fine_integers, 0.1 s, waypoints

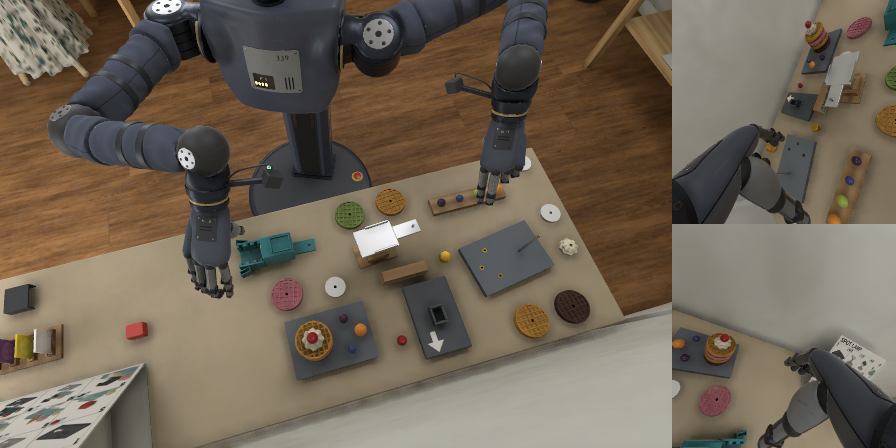R 568 10 262, 0 0 -100, 100 0 0, 96, tips 15 -12 123, 21 106 124, 4 106 125, -13 107 122, -28 104 102. L 308 486 220, -7 24 -97, -99 12 10, 96, tips 15 12 123, 24 -105 124, 6 -106 125, -10 -40 67, -21 -39 59. Camera 746 233 932, -37 -6 -92, -13 99 -2
56828,1012,26177,-22211,-22213,9,9600,1493,-1193,12310,2112,10563,12425,394,10617,12531,-1256,10666,12163,-2816,10435,10224,30838,48589,22049,-19811,22701,3480,9600,1506,1228,12299,2395,-10539,12435,592,-10618,12530,-1003,-3976,6663,-2104,-3869,5939

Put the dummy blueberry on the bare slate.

56790,979,26087,-22214,-22210,7,9600,1493,-1193,12310,2112,10562,12425,394,10616,12531,-1256,10666,12164,-2816,10434,10224,29166,48758,20080,-19927,22678,3392,9600,1501,1198,12309,2262,-10566,12424,548,-10619,12530,-1012,-4003,6624,-2122,-3828,6116
